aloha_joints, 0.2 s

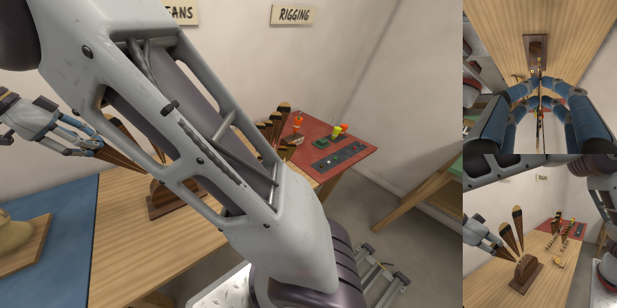R joints -42 34 72 -22 94 45, 753 304 331, 1 -50 -87, 100 0 1, 0, tips 19 -7 146, 18 9 146, -18 8 146, -18 -8 146. Torso joints 430. Base. Camera 276 147 590, 65 -38 -65, -51 -86 0
[-0.731, 0.595, 1.265, -0.385, 1.637, 0.781, 0.00, 0.019, -0.007, 0.146, 0.018, 0.009, 0.146, -0.018, 0.008, 0.146, -0.018, -0.008, 0.146, 0.430, 0.000, 0.000, 0.000]

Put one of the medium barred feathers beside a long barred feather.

[-0.734, 0.594, 1.258, -0.385, 1.646, 0.781, 0.00, 0.019, -0.008, 0.145, 0.018, 0.008, 0.146, -0.018, 0.008, 0.145, -0.018, -0.008, 0.145, 0.430, 0.000, 0.000, 0.000]
